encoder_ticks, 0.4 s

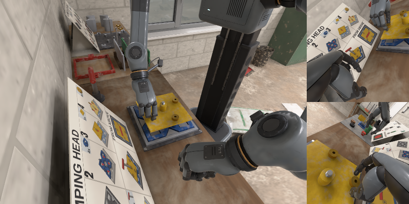R joints 99 23 -137 76 38 12 77, 614 61 866, 1 0 -100, 42 91 0, 18, tips 16 22 123, 26 70 125, 6 44 74, -13 40 66. L joints 69 58 -100 43 -22 52 95, 686 327 915, 0 0 -100, -57 82 0, 24, tips 17 -19 124, 26 -74 125, 6 -44 75, -13 -41 66. Torso joints 694. Camera 906 402 1324, -51 -55 -66, -75 66 2
3178,2306,490,2907,2479,2184,2927,18,16,22,123,26,70,125,6,44,74,-13,40,66,2838,2704,910,2536,1797,2642,3128,24,17,-19,124,26,-74,125,6,-44,75,-13,-41,66,694

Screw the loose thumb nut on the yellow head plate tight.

3067,2191,451,2516,2253,2651,2865,19,16,22,123,25,70,125,6,44,74,-13,40,66,2835,2705,916,2535,1792,2644,3129,24,17,-19,124,26,-74,125,6,-44,75,-13,-41,66,694
